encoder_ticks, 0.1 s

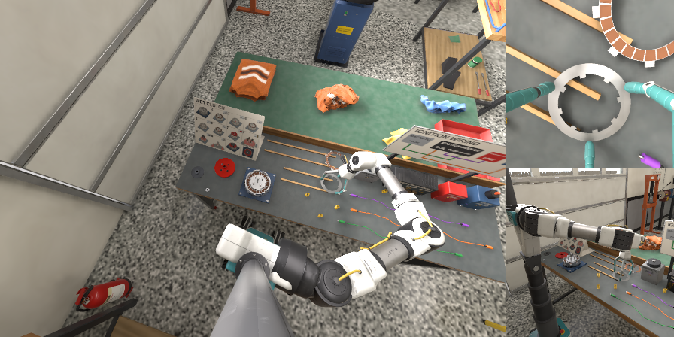R joints 75 50 -97 77 -89 72 -69, 542 -271 22, -8 8 -99, 8 -99 -9, 115, tips 0 -64 200, 55 32 200, -55 32 199. Torso joints 476. Base. Camera 31 13 1116, 34 16 -93, 41 -91 -1
2903,2619,948,2920,1034,2868,1262,115,0,-64,200,55,32,200,-55,32,199,476,0,0,2048

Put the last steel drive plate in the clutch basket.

2893,2615,947,2911,1034,2860,1258,116,0,-65,200,56,33,200,-55,32,199,476,0,0,2048
